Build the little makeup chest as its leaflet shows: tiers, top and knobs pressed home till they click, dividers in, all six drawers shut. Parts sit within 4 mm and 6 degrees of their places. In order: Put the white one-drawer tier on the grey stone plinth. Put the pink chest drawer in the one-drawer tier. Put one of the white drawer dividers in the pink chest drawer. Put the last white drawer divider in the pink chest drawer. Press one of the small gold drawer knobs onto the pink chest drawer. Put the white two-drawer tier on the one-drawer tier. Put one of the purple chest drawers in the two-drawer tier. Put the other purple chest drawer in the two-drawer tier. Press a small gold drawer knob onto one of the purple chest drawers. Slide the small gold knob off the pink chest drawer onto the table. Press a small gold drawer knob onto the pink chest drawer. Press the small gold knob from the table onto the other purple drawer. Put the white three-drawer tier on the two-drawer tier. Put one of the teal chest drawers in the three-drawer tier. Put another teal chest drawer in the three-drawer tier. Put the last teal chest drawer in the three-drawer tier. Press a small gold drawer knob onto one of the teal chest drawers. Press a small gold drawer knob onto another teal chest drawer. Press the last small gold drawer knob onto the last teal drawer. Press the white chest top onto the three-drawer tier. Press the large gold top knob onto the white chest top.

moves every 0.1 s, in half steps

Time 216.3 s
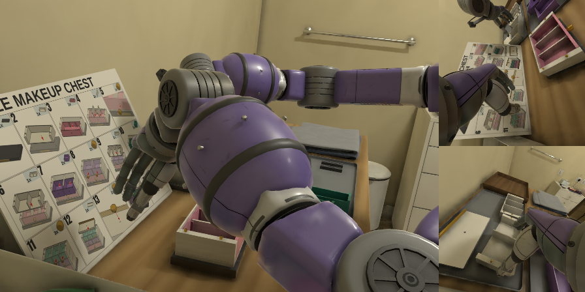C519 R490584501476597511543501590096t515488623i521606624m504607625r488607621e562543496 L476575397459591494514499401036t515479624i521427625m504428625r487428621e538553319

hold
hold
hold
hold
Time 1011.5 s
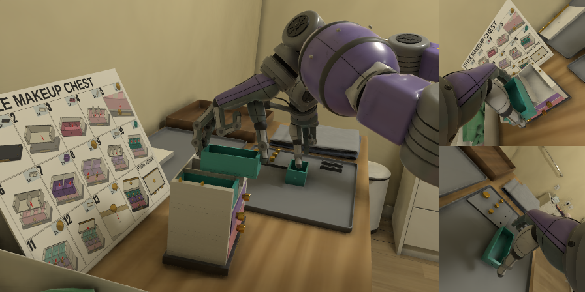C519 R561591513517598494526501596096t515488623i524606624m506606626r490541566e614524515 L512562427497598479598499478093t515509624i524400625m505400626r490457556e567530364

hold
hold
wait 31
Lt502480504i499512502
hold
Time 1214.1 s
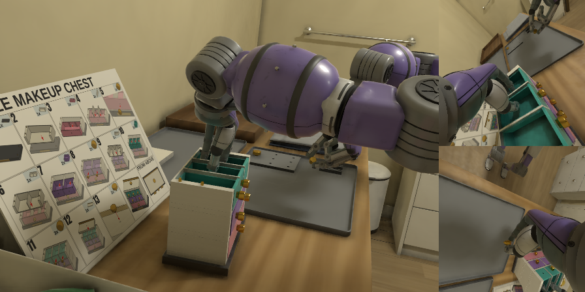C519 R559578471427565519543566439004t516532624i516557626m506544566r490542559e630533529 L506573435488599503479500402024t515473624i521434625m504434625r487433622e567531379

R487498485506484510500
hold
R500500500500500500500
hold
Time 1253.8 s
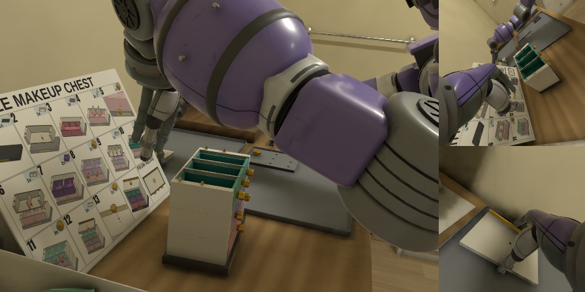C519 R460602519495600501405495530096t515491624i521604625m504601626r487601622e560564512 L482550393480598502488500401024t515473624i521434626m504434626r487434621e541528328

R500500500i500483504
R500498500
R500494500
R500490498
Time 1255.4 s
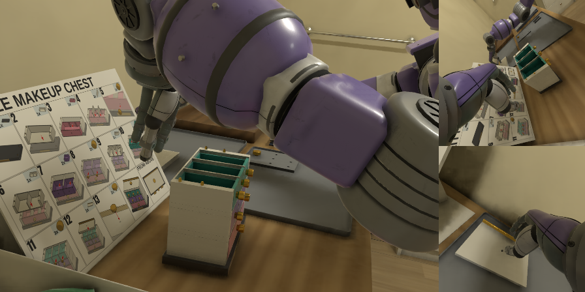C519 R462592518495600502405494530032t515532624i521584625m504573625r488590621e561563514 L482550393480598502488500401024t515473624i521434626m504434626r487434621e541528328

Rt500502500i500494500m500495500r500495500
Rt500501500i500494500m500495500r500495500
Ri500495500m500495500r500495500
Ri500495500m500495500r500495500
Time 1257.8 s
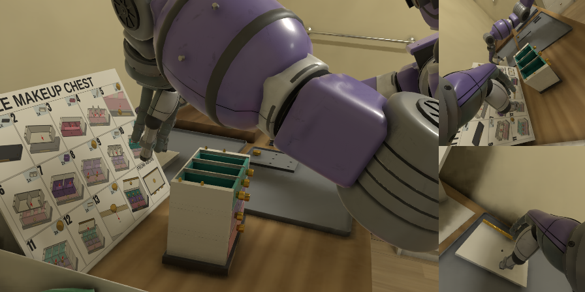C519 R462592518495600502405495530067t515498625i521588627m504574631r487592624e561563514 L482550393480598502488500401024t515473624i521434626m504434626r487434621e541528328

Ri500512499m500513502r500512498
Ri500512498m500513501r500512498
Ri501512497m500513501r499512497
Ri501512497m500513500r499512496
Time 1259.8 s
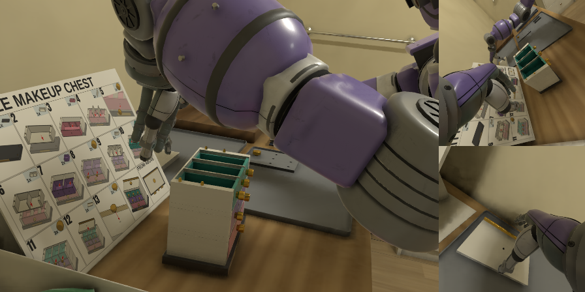C519 R464594517496600502405495530096t514492623i523620617m504623622r486621616e562564514 L482550393480598502488500401024t515473624i521434626m504434626r487434621e541528328

R511514496499500498500t500496499
R511514496499500496500t500496499
R509514498
R509516498499498498500t500497499
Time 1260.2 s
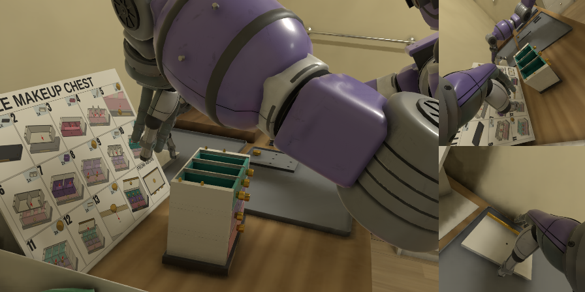C519 R466597517498600501405498530096t514487622i523620617m504623622r486621616e563566515 L482550393480598502488500401024t515473624i521434626m504434626r487434621e541528328

R507512497499498498500t500499500
R504510499
R502504499
R502502500t500502500
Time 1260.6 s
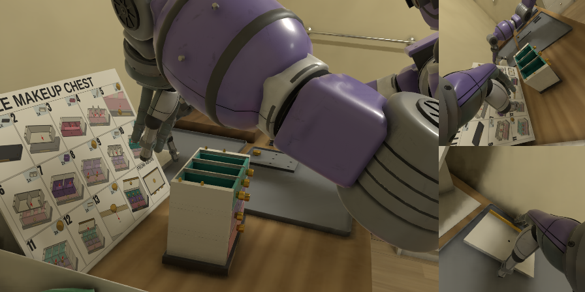C519 R467599516499600500404499529096t514486622i523620617m504623622r486621616e564567515 L482550393480598502488500401024t515473624i521434626m504434626r487434621e541528328

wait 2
Rt500498500
hold
Rt500499500
Rt500503501
hold
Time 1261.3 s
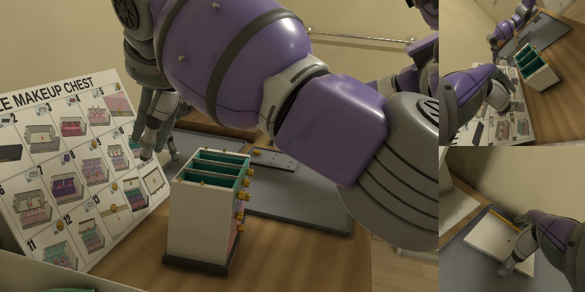C519 R467599517499600500404499529096t514488623i523620617m504623622r486621616e564567515 L482550393480598502488500401024t515473624i521434626m504434626r487434621e541528328

R500502500t500502500
R500504500
R498506500
R498508500t500497499
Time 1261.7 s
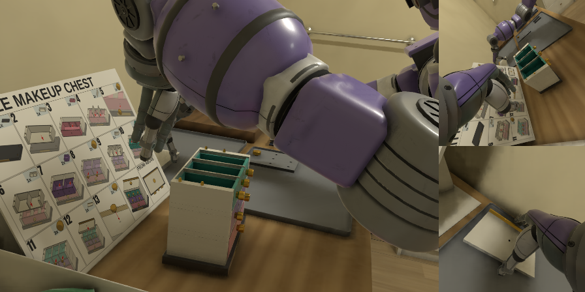C519 R467600517499600500404499529096t514489623i523620617m504623622r486621616e564567515 L482550393480598502488500401024t515473624i521434626m504434626r487434621e541528328

R498508500
R498510500
R498510500
R500510502
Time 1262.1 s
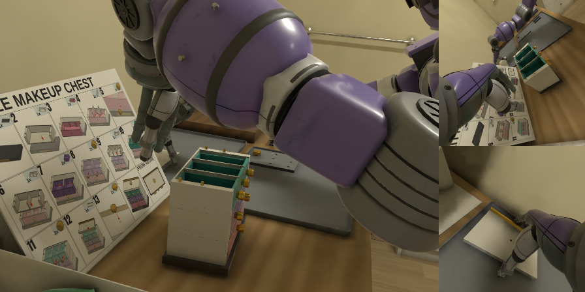C519 R466602517499600500404499529096t514486622i523620617m504623622r486621616e564568514 L482550393480598502488500401024t515473624i521434626m504434626r487434621e541528328

R500508502
R500504500
hold
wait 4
Rt502499500i500496502m500494502r501494503
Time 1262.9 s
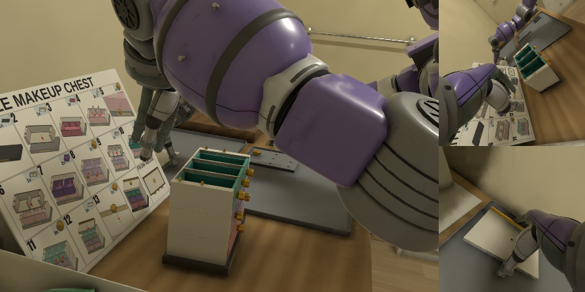C519 R466602517499600500404499529096t514486622i523620617m504623622r486621616e564568514 L482550393480598502488500401024t515473624i521434626m504434626r487434621e541528328

Rt500502501
Rt498503501m500494502r500494503
Rt496511503i500497502m500496501r500498501
hold
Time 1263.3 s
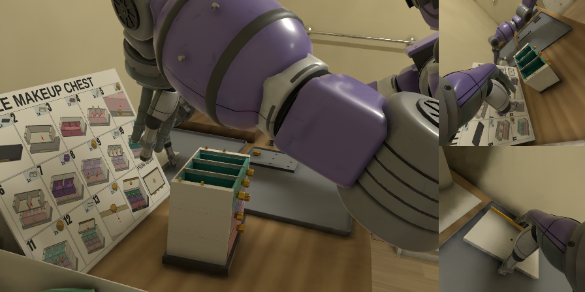C519 R466602517499600500404499529096t512492624i523616619m504615625r487614619e564568514 L482550393480598502488500401024t515473624i521434626m504434626r487434621e541528328

Ri499497501m500498500
Rt500504501i499497502m500498500
Rt501503500
Ri499497501
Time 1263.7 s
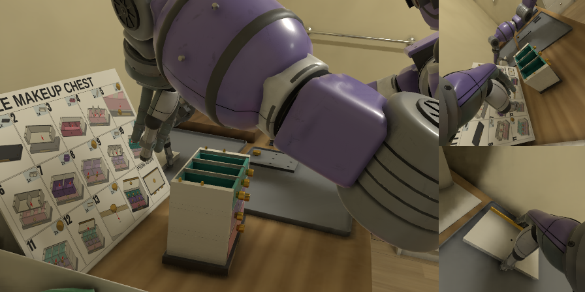C519 R466602517499600500404499529096t512498625i522615620m504613625r487614619e564568514 L482550393480598502488500401024t515473624i521434626m504434626r487434621e541528328

Rt500501500
Rt501502500
Rt501504500i500497502
Rt500505500i501497502
Ri501497502
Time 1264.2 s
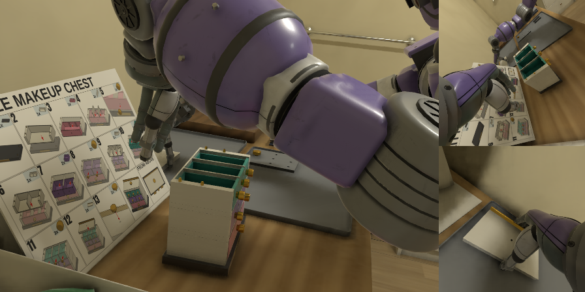C519 R466602517499600500404499529096t512498624i522615620m504613625r487614619e564568514 L482550393480598502488500401024t515473624i521434626m504434626r487434621e541528328

Rt499504500i501497501
hold
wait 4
Rt503507501i499493503m500493502r500493502
Rt500508501
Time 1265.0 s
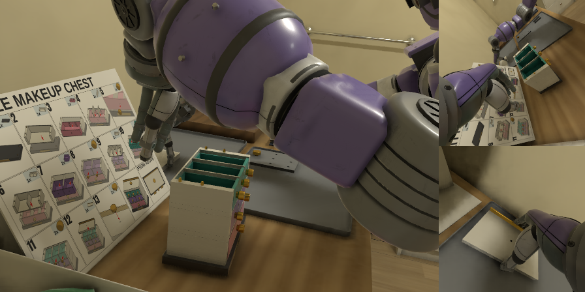C519 R466602517498600500404498529096t512498624i522614621m504612625r487613620e564568514 L482550393480598502488500401024t515473624i521434626m504434626r487434621e541528328

Rt498509501m500493502r500493502
Rt495510500i499495502m499493501r501494502
Ri500498501m499493501r501493502
Rt497511501
Rm500495501r501495501
hold
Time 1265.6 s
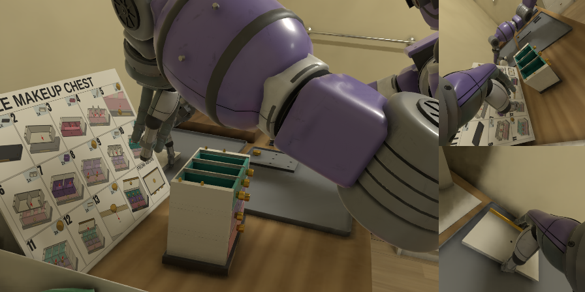C519 R466602517498600500404498529096t510496624i522612622m503607626r487607621e564568514 L482550393480598502488500401024t515473624i521434626m504434626r487434621e541528328

hold
Rt497511501i500498501
R500500500t496511501
R500496500t495512500i500497501
R500494500t494512500
R500492500
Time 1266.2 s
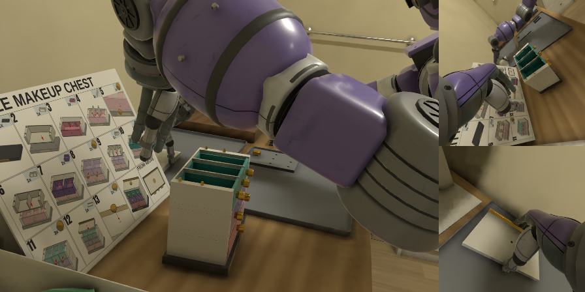C519 R466602517499600500404499529096t506497623i522610622m503607626r487608621e564568514 L482550393480598502488500401024t515473624i521434626m504434626r487434621e541528328

R500490500
R498490500
Rt504511502
Rt506510502i500498501
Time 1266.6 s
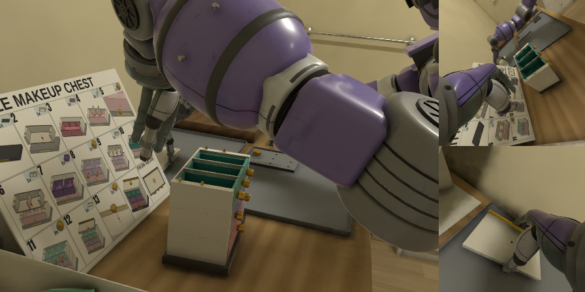C519 R466601517499600500404499529096t507496623i522610622m503607626r487607621e563567514 L482550393480598502488500401024t515473624i521434626m504434626r487434621e541528328

R500496500t506510502
Rt501511501
Rt496512501i500497501r501496501
Rt492512500r501497501
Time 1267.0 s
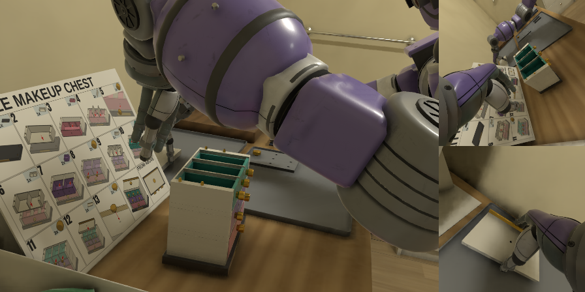C519 R466600517499600500404499529096t510496624i522610622m503606627r487606621e563567514 L482550393480598502488500401024t515473624i521434626m504434626r487434621e541528328

hold
hold
R500496500
R500494500
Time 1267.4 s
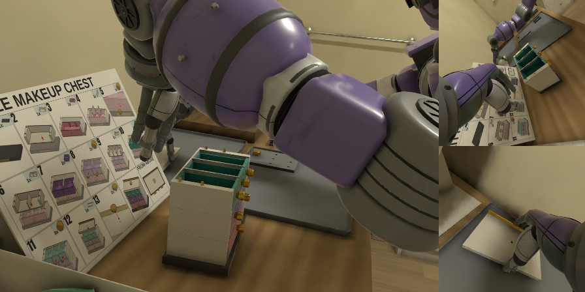C519 R466600517499600500404499529096t505497623i522610622m503607626r487608621e563567514 L482550393480598502488500401024t515473624i521434626m504434626r487434621e541528328

R500492500
R500490500
R500490498
R500492498
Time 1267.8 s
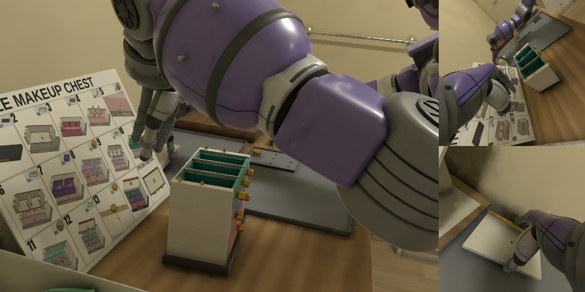C519 R466599516499600500404499529096t505497623i522610622m503607626r487608621e563567514 L482550393480598502488500401024t515473624i521434626m504434626r487434621e541528328

R500492500
R500490500
R500492500
hold
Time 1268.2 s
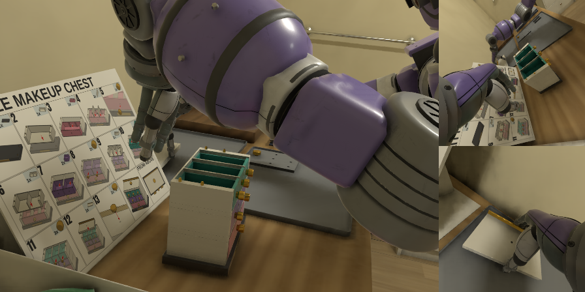C519 R466597516499600500404499529096t505497623i522610622m503607626r487608621e563566514 L482550393480598502488500401024t515473624i521434626m504434626r487434621e541528328

hold
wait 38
R506492499
R515486497
R524480495e516506520
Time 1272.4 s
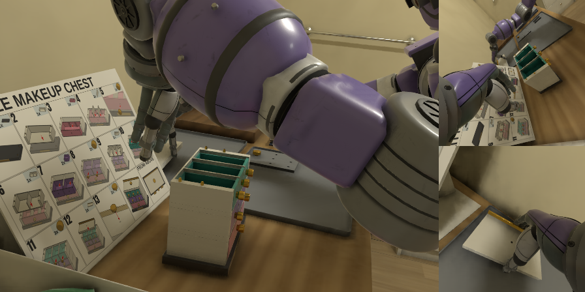C519 R468596516499600500404499529096t505497623i522609622m503607626r487608621e564567515 L482550393480598502488500401024t515473624i521434626m504434626r487434621e541528328

R528478494498498501500
R533476491
R538478488
R542480485498500500500
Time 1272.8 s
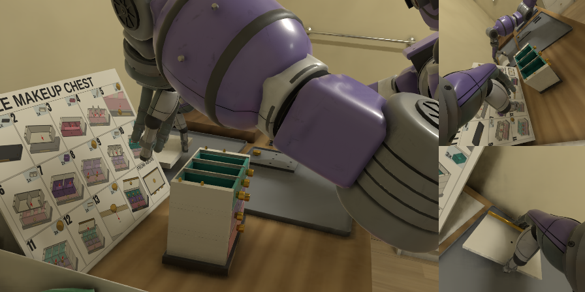C519 R476591514498600499404498528096t505497623i522609623m503607626r488608621e569569520 L482550393480598502488500401024t515473624i521434626m504434626r487434621e541529328

R545480484
R548480480498498500500
R548482480
R547480482496500499500
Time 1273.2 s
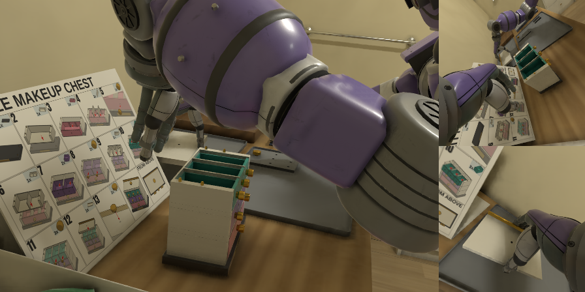C519 R486587509497600498404498527096t505497623i522609623m503607626r488608621e574573523 L482550393480598502488500401024t515473624i521434626m504434626r487434621e541529328

R547480482496500499500
R547480482
R546480480
R544478479498498500500
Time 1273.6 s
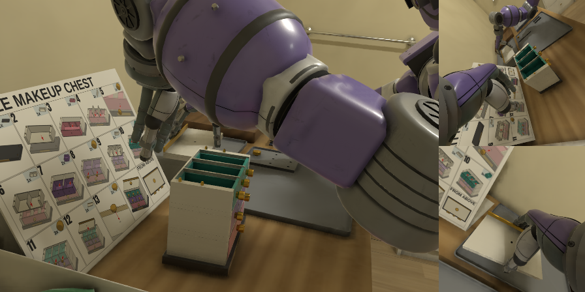C519 R496583505497600497404498527096t505497623i522609623m503607626r488608621e579575525 L482550393480598502488500401024t515473624i521434626m504434626r487434621e541529328

R540476476
R537472474
R533468471
R530466468
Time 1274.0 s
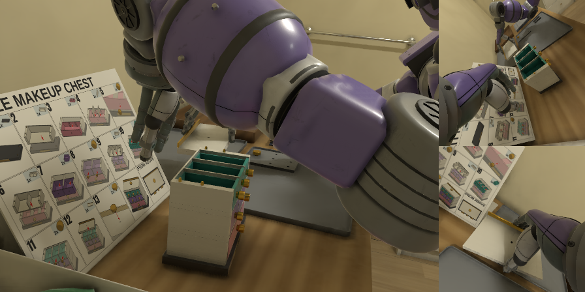C519 R503577500497600496404498527096t505497623i522609623m503607626r488608621e580576525 L482550393480598502488500401024t515473624i521434626m504434626r487434621e541529328

R528466466498500500500e488488499
R527462463e487478505
R525462465e483470510
R523464464e481468512
